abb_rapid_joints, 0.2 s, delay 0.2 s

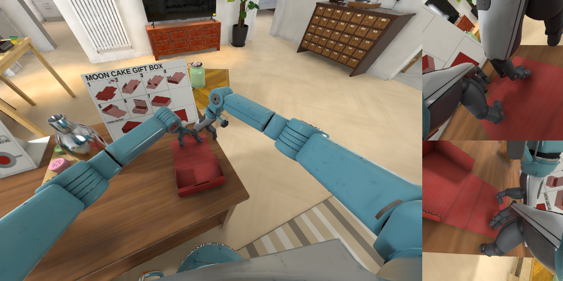R joints 73 11 -62 56 71 -74 -42, 592 -67 783, -5 -24 -97, 21 95 -25, 50, tips 15 14 124, 21 78 125, 5 80 125. L joints 66 10 -64 67 32 -68 40, 624 40 761, -10 2 -99, -97 20 10, 31, tips 16 -16 107, 15 -81 108, 6 -44 75. Torso joints 236. Base. Camera 172 -13 1285, 63 -11 -77, -17 -99 0
T_ROB_R: MoveAbsJ [73.4,11.3,-62.4,56.4,70.8,-74.0,-41.9], vmax, fine, tool0;
T_ROB_R: g_MoveTo 50.4;
T_ROB_R: Set_thumb [15.5,13.9,124.1];
T_ROB_R: Set_index [21.1,78.0,124.8];
T_ROB_R: Set_middle [4.6,80.4,124.8];
T_ROB_L: MoveAbsJ [66.3,9.5,-63.6,66.7,31.8,-67.5,40.2], vmax, fine, tool0;
T_ROB_L: g_MoveTo 30.8;
T_ROB_L: Set_thumb [16.0,-16.3,107.0];
T_ROB_L: Set_index [15.4,-80.7,108.4];
T_ROB_L: Set_middle [6.1,-43.6,74.5];
Set_torso [236.3];
Set_base [0.0,0.0,0.0];

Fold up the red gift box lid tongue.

T_ROB_R: MoveAbsJ [73.3,11.0,-62.8,55.6,70.4,-74.0,-42.0], vmax, fine, tool0;
T_ROB_R: g_MoveTo 54.4;
T_ROB_R: Set_thumb [15.5,14.3,124.8];
T_ROB_R: Set_index [21.2,86.0,126.1];
T_ROB_R: Set_middle [3.6,81.6,125.9];
T_ROB_L: MoveAbsJ [66.7,10.2,-63.3,69.3,32.2,-69.6,40.3], vmax, fine, tool0;
T_ROB_L: g_MoveTo 27.5;
T_ROB_L: Set_thumb [16.2,-16.6,106.7];
T_ROB_L: Set_index [16.5,-73.1,107.5];
T_ROB_L: Set_middle [6.0,-43.6,74.4];
Set_base [-0.1,-0.1,0.0];
